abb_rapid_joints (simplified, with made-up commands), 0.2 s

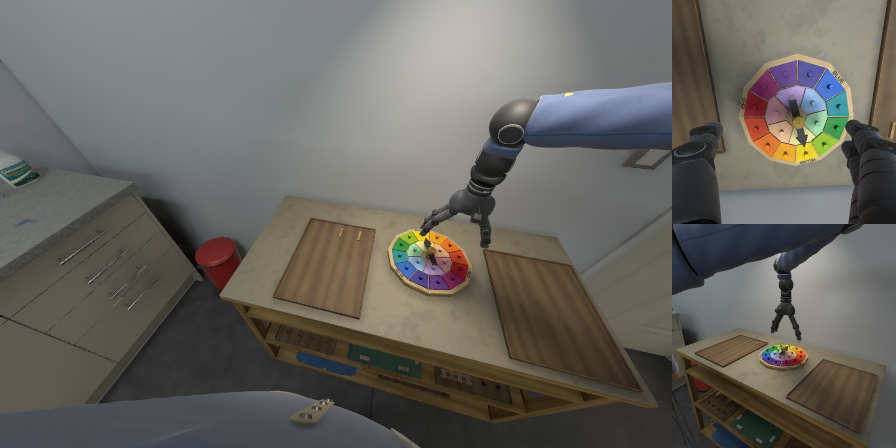R joints 113 34 -117 111 -70 12 75, 720 -157 181, 0 1 -100, 0 100 1, 152, tips 0 -92 176, 15 91 178, -15 91 178. Torso joints 715. Base. Camera 134 24 714, 66 25 -70, 35 -94 0
MoveAbsJ [112.6,33.8,-116.9,110.9,-70.3,12.3,74.9], v10, fine, tool0;
g_MoveTo 152.3;
Set_thumb [0.0,-92.5,176.4];
Set_index [15.2,90.8,177.8];
Set_middle [-15.2,91.1,177.5];
Set_torso [714.8];
Set_base [0.0,0.0,0.0];

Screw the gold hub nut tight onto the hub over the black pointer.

MoveAbsJ [115.2,36.7,-116.7,113.2,-72.1,14.2,74.0], v300, fine, tool0;
Set_thumb [0.0,-92.6,176.7];
Set_index [15.2,90.7,177.7];
Set_middle [-15.2,90.9,177.6];
Set_torso [716.2];
